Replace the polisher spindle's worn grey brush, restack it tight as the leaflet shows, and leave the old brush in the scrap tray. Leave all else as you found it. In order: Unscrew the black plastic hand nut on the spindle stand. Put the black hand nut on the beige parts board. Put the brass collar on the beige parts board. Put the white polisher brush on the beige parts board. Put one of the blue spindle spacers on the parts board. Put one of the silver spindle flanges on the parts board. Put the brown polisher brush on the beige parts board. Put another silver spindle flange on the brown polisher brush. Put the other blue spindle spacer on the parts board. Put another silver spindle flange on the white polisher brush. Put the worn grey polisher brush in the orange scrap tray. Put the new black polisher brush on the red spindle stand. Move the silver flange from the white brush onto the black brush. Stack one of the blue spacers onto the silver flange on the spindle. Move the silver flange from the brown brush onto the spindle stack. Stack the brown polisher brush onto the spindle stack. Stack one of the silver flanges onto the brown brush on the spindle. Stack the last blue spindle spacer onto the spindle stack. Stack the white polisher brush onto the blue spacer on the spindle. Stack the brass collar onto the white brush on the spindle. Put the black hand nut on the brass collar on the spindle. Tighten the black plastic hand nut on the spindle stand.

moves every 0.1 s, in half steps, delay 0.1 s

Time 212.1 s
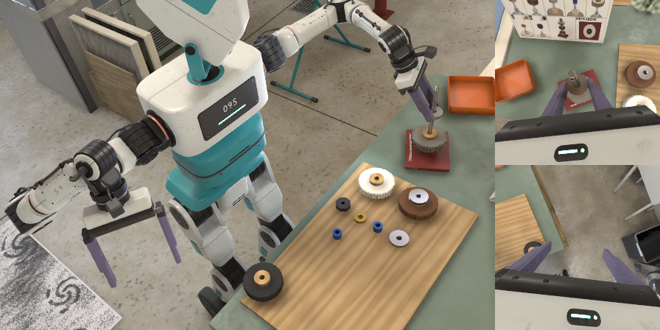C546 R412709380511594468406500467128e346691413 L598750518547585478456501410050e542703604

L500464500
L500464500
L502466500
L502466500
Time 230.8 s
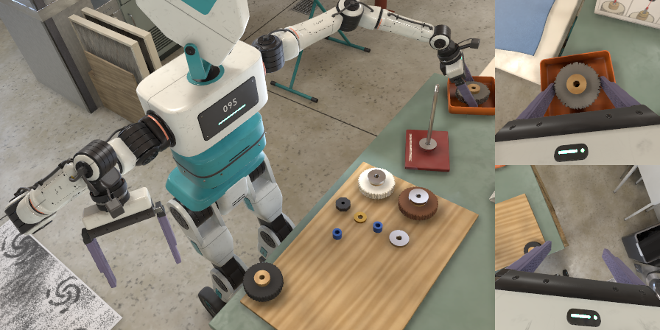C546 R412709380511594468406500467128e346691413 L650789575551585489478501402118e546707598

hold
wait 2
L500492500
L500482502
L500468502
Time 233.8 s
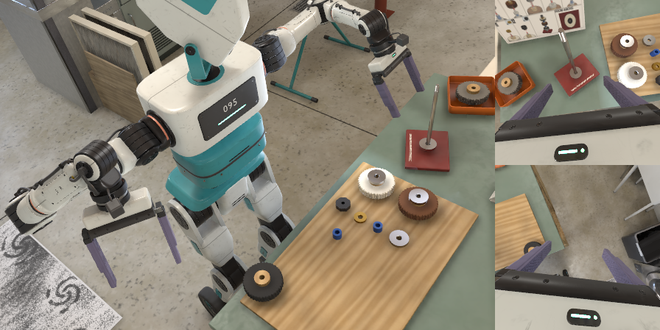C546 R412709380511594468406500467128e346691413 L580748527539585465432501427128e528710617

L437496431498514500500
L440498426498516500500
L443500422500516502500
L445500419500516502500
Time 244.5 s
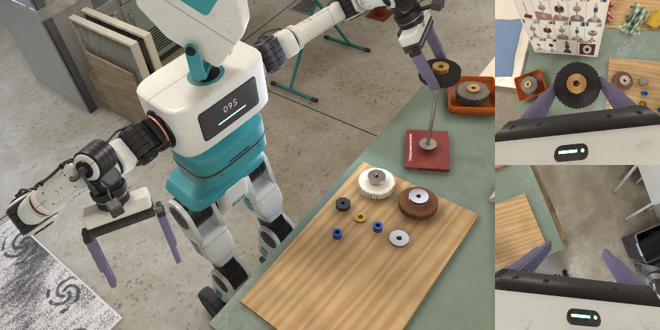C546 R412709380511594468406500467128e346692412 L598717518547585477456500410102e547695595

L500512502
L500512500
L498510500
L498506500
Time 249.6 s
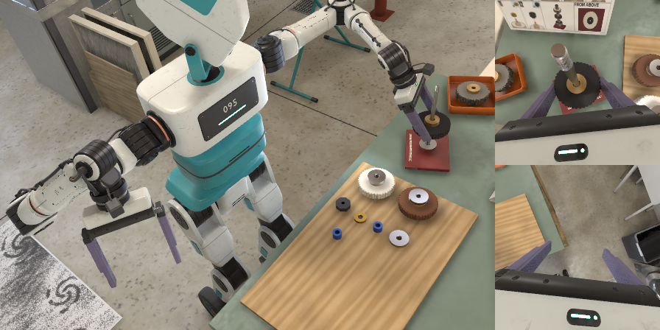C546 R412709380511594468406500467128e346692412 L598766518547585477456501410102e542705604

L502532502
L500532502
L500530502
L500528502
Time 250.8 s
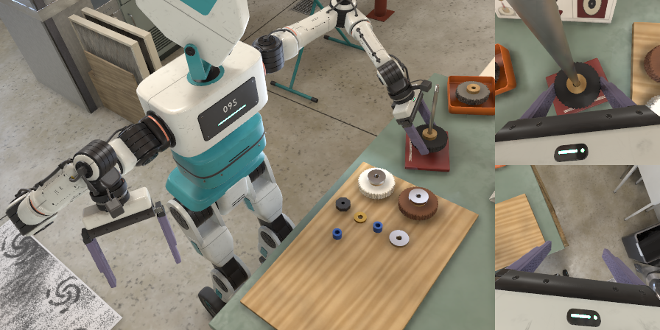C546 R412709380511594468406500467128e346692412 L598780518547585477456501410102e542706603

hold
hold
L500500500
hold
L500500498500500500526
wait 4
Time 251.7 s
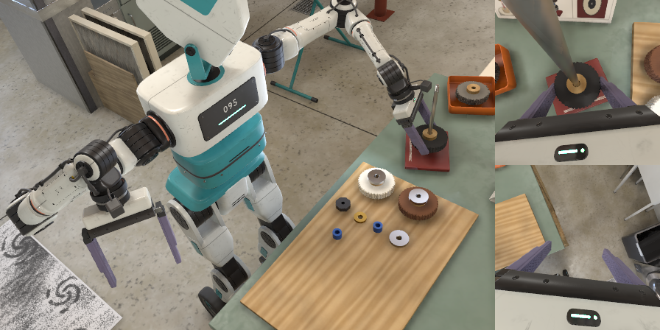C546 R412709380511594468406500467128e346692412 L598780518548585478456501410108e543706603

hold
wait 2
L500494500
L500488500
L498482500
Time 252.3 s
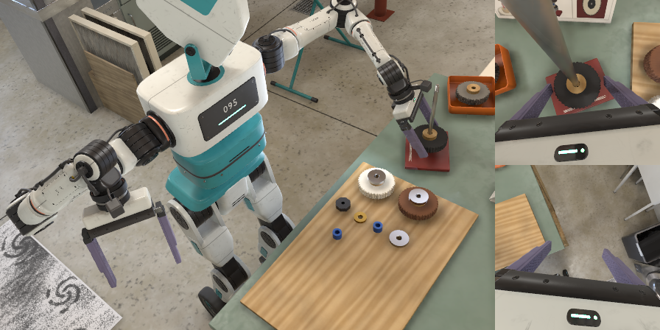C546 R412709380511594468406500467128e346692412 L598779518547585477456501410128e542706603

L493476504
L483472507
L474470513
L465470517
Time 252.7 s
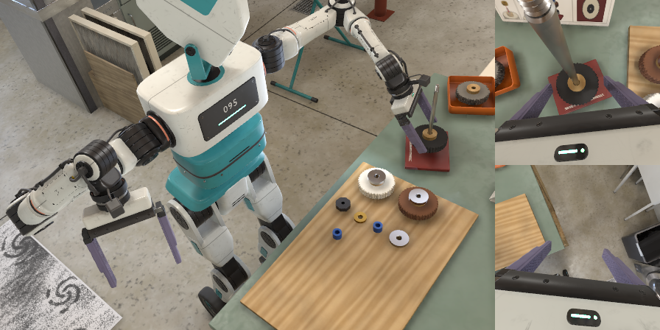C546 R412709380511594468406500467128e346692412 L596774519547585477456501410128e541706605

L461470518
L460474514
L458478506
L459482488
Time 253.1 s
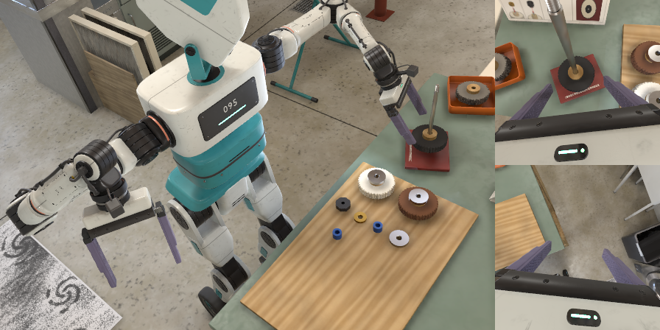C546 R412709380511594468406500467128e346692412 L588768523548585477456501410128e536706610

L460482465
L459484447
L456488435500502502492
L453494430500506502500
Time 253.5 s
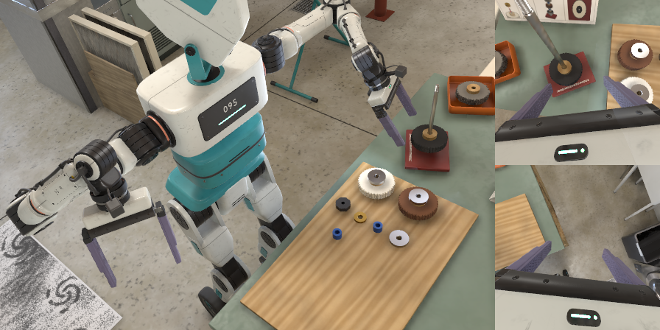C546 R412709380511594468405500467128e346692412 L579763516548585477456501410128e540705606

L450502433500508500500
L444508434500510500500e538492437
L440512435500512500492e536492434
L440514435500514500500e532496428
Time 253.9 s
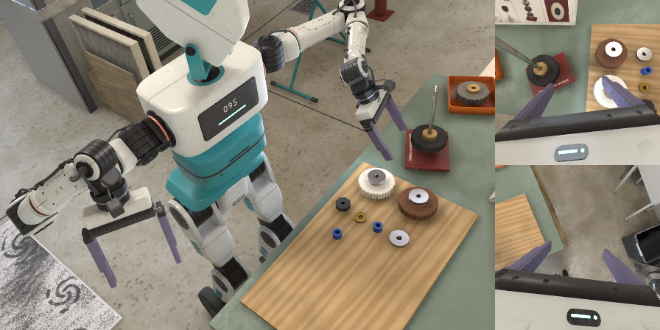C546 R412708380511594468406500467128e346691413 L567763501546585475451501413120e550704592

L440518435500514500492e530500425
Re498496502 L450518443500512500500
L463522457500508502492
L479530476498506502500
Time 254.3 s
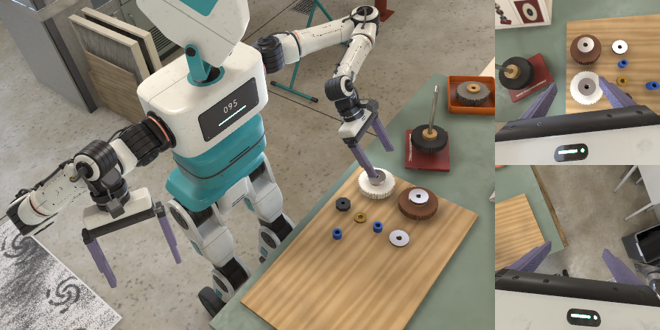C546 R412709379511594468405500467128e346691413 L555767487544585471443502418104e556703576

L490536492498504500492
L498530498
L498524498500500500492
L500518498
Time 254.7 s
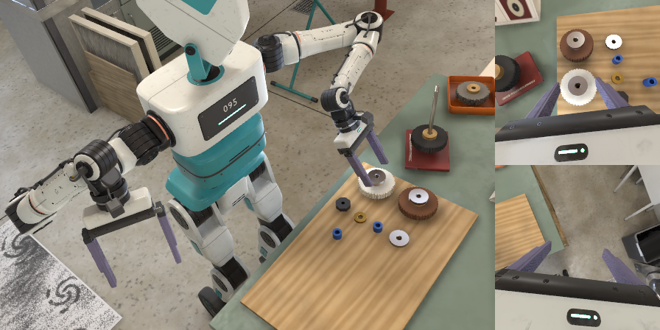C546 R412709380511594468406500467128e346691413 L552774484543585470441501419088e557706572

L500516500500500500494
L502512502
L502506502
hold
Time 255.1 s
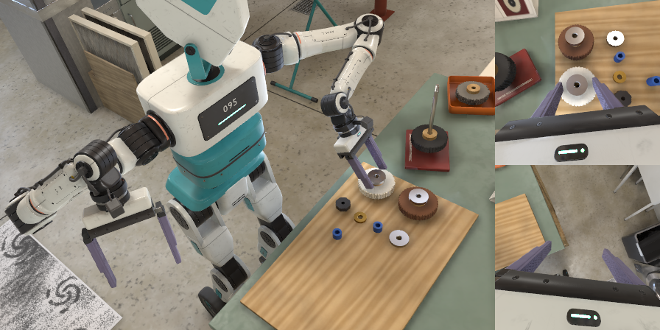C546 R412709380511594468406500467128e346691413 L552777484543585470441501419074e557707571

hold
L500500500500500500493
hold
L500500500500500500493
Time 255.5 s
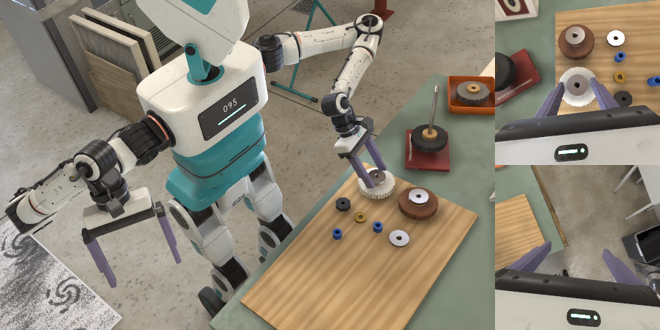C546 R412709380511594468406500467128e346691413 L552778484543585470441501419067e557707571

hold
L500500500500500500493
hold
L500500500500500500493
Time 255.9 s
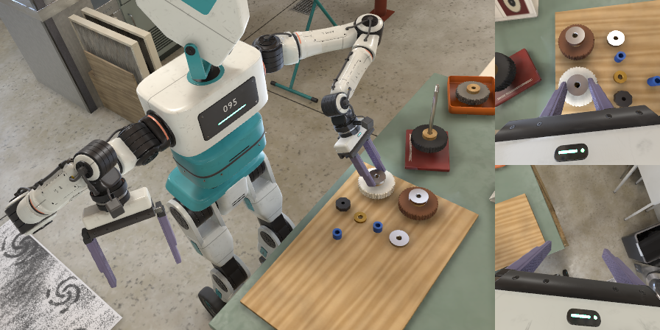C546 R412709380511594468406500467128e346691413 L552778484543585470441501419053e557707571

hold
L500500500500500500493
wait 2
L500496500
L498492500
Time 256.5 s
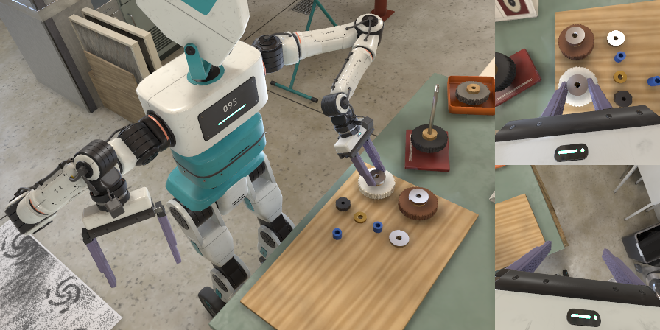C546 R412709380511594468406500467128e346691413 L552778484543585470441501419050e557707571

L498480500
L502468502
L510450508500498500500
L517434515500496500500
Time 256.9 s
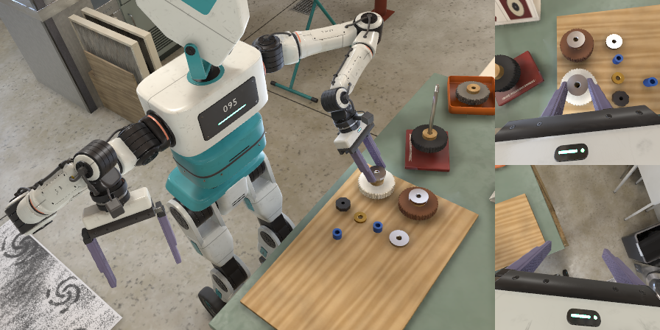C546 R412709380511594468406500467128e346691413 L552772485543585470441501419050e557706572

L527426521500494500500
L538426527500492500500
L540424529500492500500
L538420529500492500500
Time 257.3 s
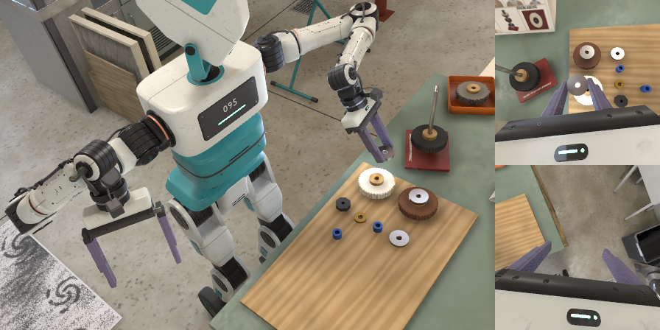C546 R412709380511594468406500467128e346691413 L559756490544585472445501417050e555701579

L537420529502492500500
L537420529502492500500
L540420527500492500500
L542420528500492498500e492478512
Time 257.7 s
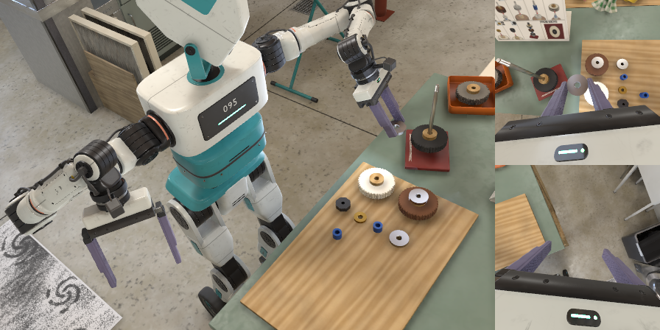C546 R412709380511594468406500467128e346691413 L567738496545586474450501414050e553697584

L540424529500492498500
L540432529500492500500
L545448530502494500500
L549466533502496498500
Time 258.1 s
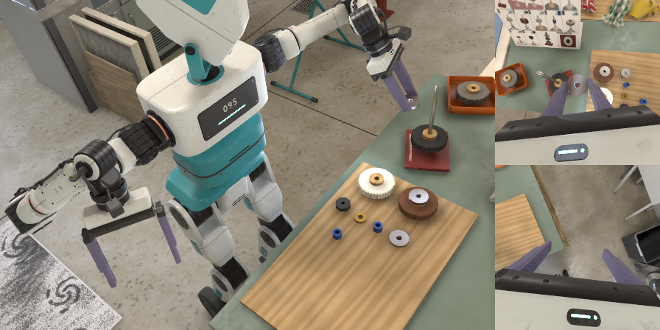C546 R412709380511594468406500467128e346691413 L576722502546586477454500411050e552694587

L550482535
L550494537
L553502538
L555504538
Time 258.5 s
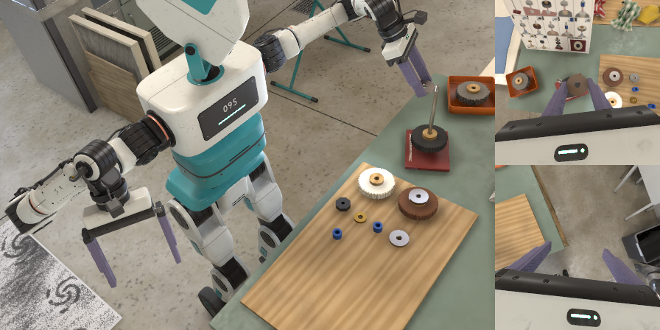C546 R412709380511594468406500467128e346691413 L587719510547585478455501411050e550695590

L549502533
L540502527
L524506520
L511512512
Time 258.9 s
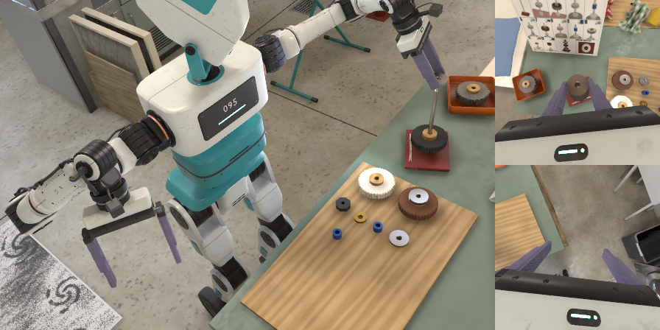C546 R412709380511594468406500467128e346691413 L597720517547585478455501411050e548697595

L503514505500498500500
L502512502
L500510502
L500508502
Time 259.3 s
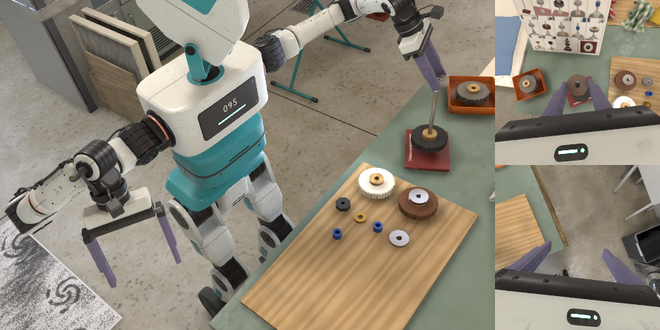C546 R412709380511594468406500467128e346691413 L598723518547585478456501410050e547698596

hold
hold
hold
L498502498
hold
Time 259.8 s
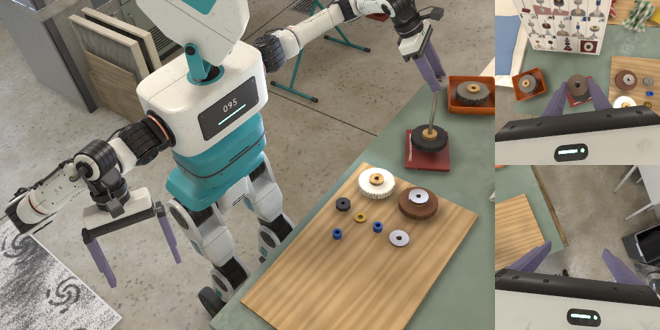C546 R412709380511594468406500467128e346691413 L598723518547585478456501410050e547699597

L498504498
L498506498
L498508500
L498508502
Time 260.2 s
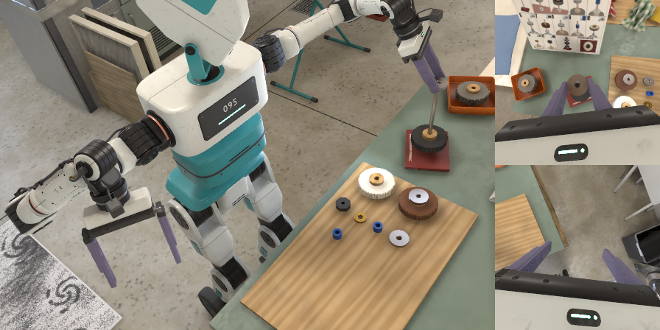C546 R412709380511594468406500467128e346691413 L598725518547585478456501410050e547699597

L498508502
L498508500
L500508500
L502506500
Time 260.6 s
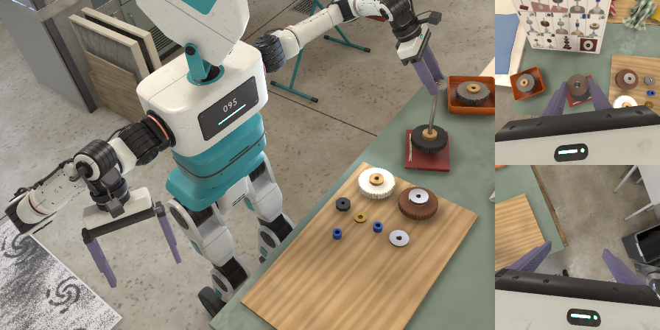C546 R412709380511594468406500467128e346691413 L597726518547585478456501410050e546699598

hold
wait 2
L500502498
L500504498
L500508500
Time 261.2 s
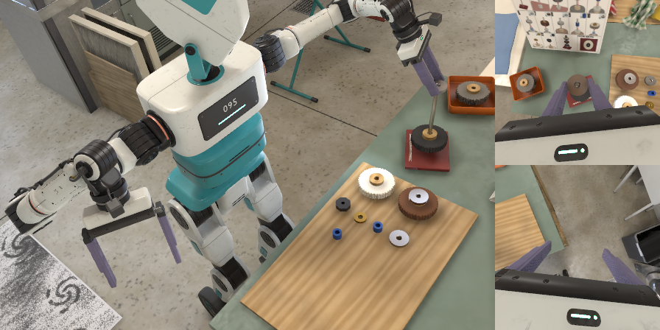C546 R412709380511594468406500467128e346691413 L598727518547585478456501410050e546700598

L498510502
L498510502
L500510500
L500512500
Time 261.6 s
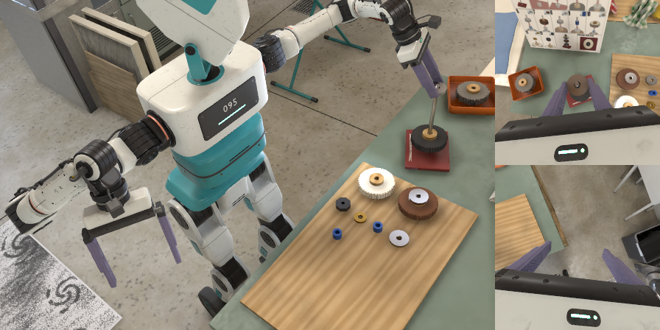C546 R412709380511594468406500467128e346691413 L598729518547585478456501410050e546700599

L500516500
L500520498
L500524498
L500528498
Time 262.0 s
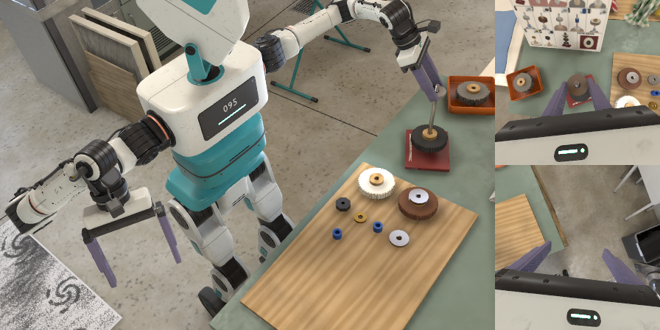C546 R412709380511594468406500467128e346691413 L598733518547585478456501410050e545701600

L498530498
L498530498
L498530500
L498532500
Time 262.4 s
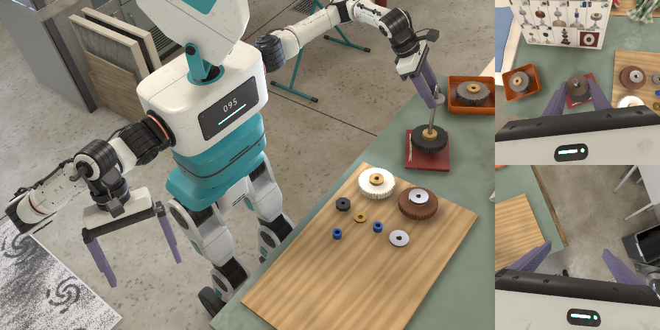C546 R412708380511594468406500467128e346691413 L598739518548585478456501410050e544702601

L500532498
L500530498
L498526500
L498528500
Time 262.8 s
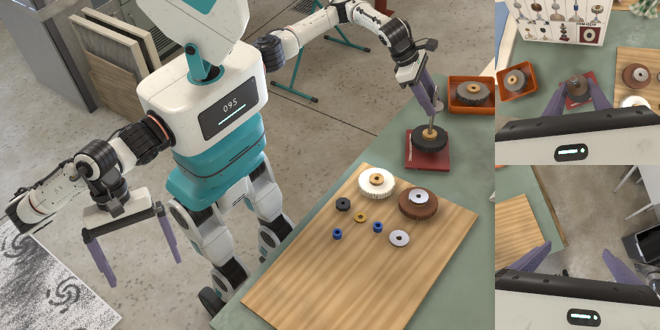C546 R412708380511594468406500467128e346691413 L598746518547585478456501410050e543703602

L500530500
L500530498
L500530498
L500530498
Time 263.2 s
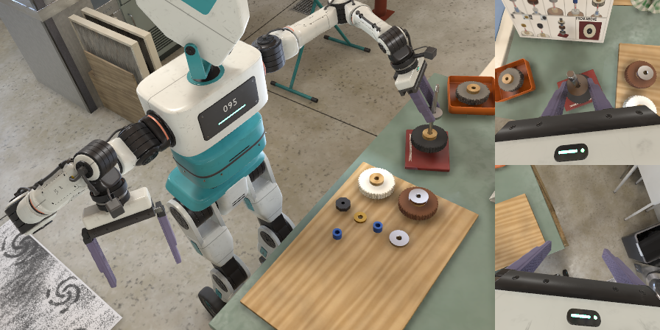C546 R412709380511594468406500467128e346691413 L598753518547585478456501410050e542704603

L498530500
L498530500
L500532500
L500532500
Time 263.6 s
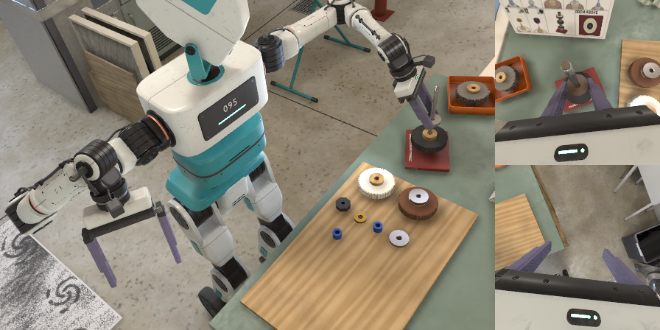C546 R412709380511594468406500467128e346691413 L598759518548585478456501410050e542704604

L500532500
L500528500
L502524500
L502520500
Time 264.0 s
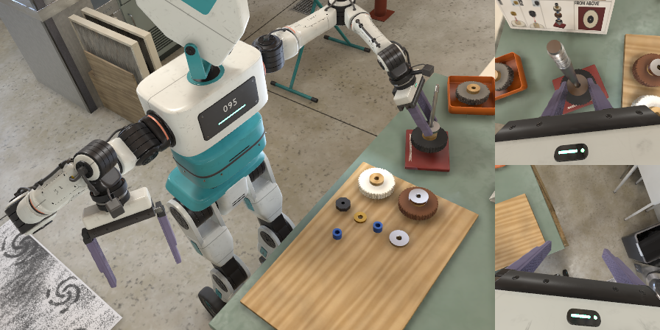C546 R412709380511594468406500467128e346691413 L598766518547585478456501410050e542705604

L500516500
L500512500
L500510500
L500506500
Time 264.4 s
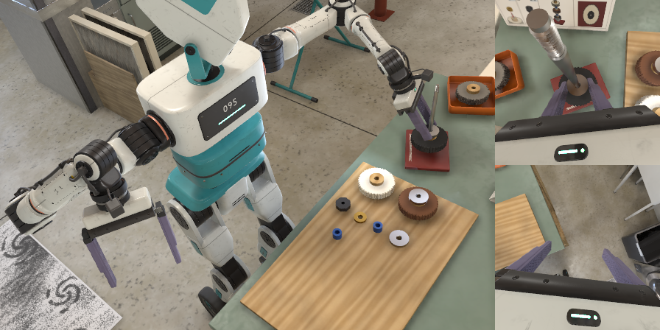C546 R412709380511594468406500467128e346691413 L598770518547585478456501410050e542705604

L500504500
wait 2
L500502500
hold
L500500498500500500490
hold
L500500500500500500524
hold
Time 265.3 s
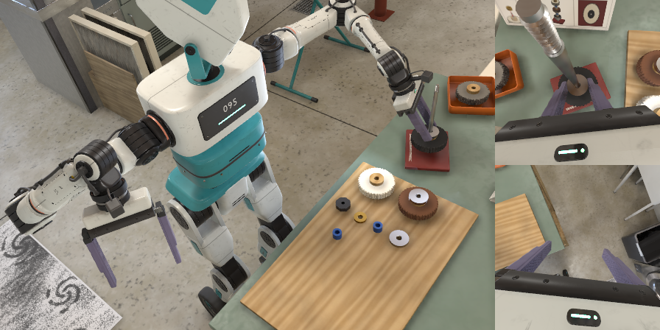C546 R412709380511594468406500467128e346691413 L598771518548585478456501410050e542705604

L500498500
hold
hold
L500500500
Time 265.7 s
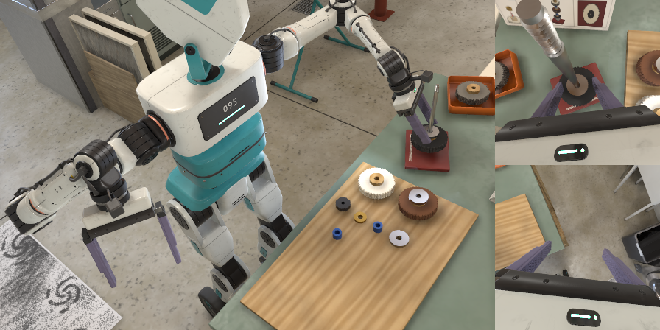C546 R412709380511594468406500467128e346691413 L598771518548585478456501410074e542705604

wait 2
L500496500
L498490500
L496480503
L493474506
L480474512
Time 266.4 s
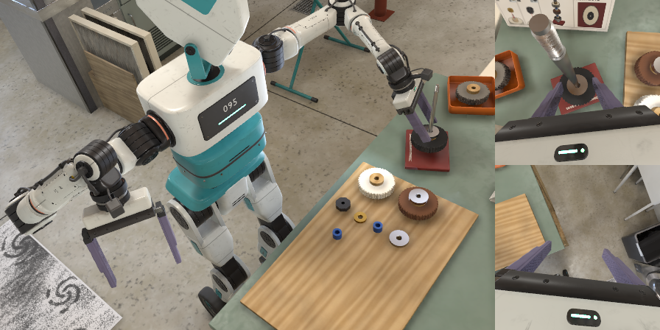C546 R412709380511594468406500467128e346691413 L597769518548585478456501410074e542705604

L469476518
L461478520
L457480519
L455480507
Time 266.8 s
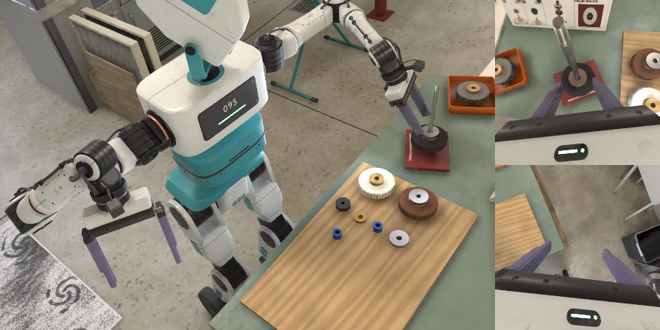C546 R412709380511594468406500467128e346691413 L591763522548585478456501410074e538704609

L454482493
L458484472
L460486451500502502500
L457488437500504502500
